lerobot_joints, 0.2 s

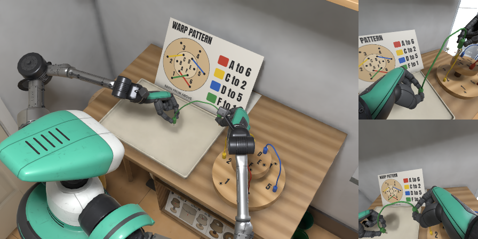R joints 84 60 -43 109 -89 63 -119, 558 -124 287, -2 75 -66, 100 3 0, 1, tips 15 35 124, 16 59 125, 6 45 63, -10 43 56, -22 42 50. L joints 125 60 -99 128 74 -50 91, 497 45 184, 0 -58 -82, -100 -1 1, 3, tips 15 -35 123, 16 -59 124, 7 -45 62, -10 -43 56, -22 -42 51. Torso joints 158. Base. Camera -52 -639 1356, 38 45 -80, 72 -69 -5
{"right_j1.pos": 84.5, "right_j2.pos": 59.5, "right_j3.pos": -43.0, "right_j4.pos": 109.0, "right_j5.pos": -88.6, "right_j6.pos": 63.2, "right_j7.pos": -118.8, "right_grip.pos": 1, "right_thumb_x.pos": 15.3, "right_thumb_y.pos": 35.5, "right_thumb_z.pos": 123.8, "right_index_x.pos": 15.7, "right_index_y.pos": 58.8, "right_index_z.pos": 124.9, "right_middle_x.pos": 6.5, "right_middle_y.pos": 44.8, "right_middle_z.pos": 62.9, "right_ring_x.pos": -10.4, "right_ring_y.pos": 43.0, "right_ring_z.pos": 55.6, "right_little_x.pos": -22.1, "right_little_y.pos": 41.6, "right_little_z.pos": 50.4, "left_j1.pos": 124.9, "left_j2.pos": 60.1, "left_j3.pos": -99.2, "left_j4.pos": 128.1, "left_j5.pos": 74.2, "left_j6.pos": -50.0, "left_j7.pos": 91.0, "left_grip.pos": 3, "left_thumb_x.pos": 15.3, "left_thumb_y.pos": -34.6, "left_thumb_z.pos": 123.4, "left_index_x.pos": 15.7, "left_index_y.pos": -59.4, "left_index_z.pos": 124.5, "left_middle_x.pos": 6.7, "left_middle_y.pos": -45.2, "left_middle_z.pos": 62.3, "left_ring_x.pos": -10.5, "left_ring_y.pos": -42.7, "left_ring_z.pos": 55.7, "left_little_x.pos": -21.8, "left_little_y.pos": -41.6, "left_little_z.pos": 50.9, "t1.pos": 158.5, "forward.pos": 0.0, "left.pos": 0.0, "turn_left.pos": 0.0}

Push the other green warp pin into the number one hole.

{"right_j1.pos": 82.5, "right_j2.pos": 63.0, "right_j3.pos": -40.4, "right_j4.pos": 107.5, "right_j5.pos": -82.9, "right_j6.pos": 63.9, "right_j7.pos": -125.1, "right_grip.pos": 0, "right_thumb_x.pos": 16.7, "right_thumb_y.pos": 50.6, "right_thumb_z.pos": 118.5, "right_index_x.pos": 18.4, "right_index_y.pos": 43.5, "right_index_z.pos": 119.0, "right_middle_x.pos": 6.4, "right_middle_y.pos": 44.9, "right_middle_z.pos": 62.9, "right_ring_x.pos": -10.5, "right_ring_y.pos": 43.1, "right_ring_z.pos": 55.3, "right_little_x.pos": -21.0, "right_little_y.pos": 40.9, "right_little_z.pos": 51.4, "left_j1.pos": 123.0, "left_j2.pos": 54.7, "left_j3.pos": -98.4, "left_j4.pos": 128.6, "left_j5.pos": 68.5, "left_j6.pos": -49.0, "left_j7.pos": 99.9, "left_grip.pos": 0, "left_thumb_x.pos": 16.2, "left_thumb_y.pos": -43.5, "left_thumb_z.pos": 120.5, "left_index_x.pos": 16.7, "left_index_y.pos": -50.4, "left_index_z.pos": 121.5, "left_middle_x.pos": 6.6, "left_middle_y.pos": -44.4, "left_middle_z.pos": 62.9, "left_ring_x.pos": -10.7, "left_ring_y.pos": -43.0, "left_ring_z.pos": 55.3, "left_little_x.pos": -21.1, "left_little_y.pos": -40.7, "left_little_z.pos": 51.7, "t1.pos": 159.1, "forward.pos": -0.2, "left.pos": 0.0, "turn_left.pos": 0.0}
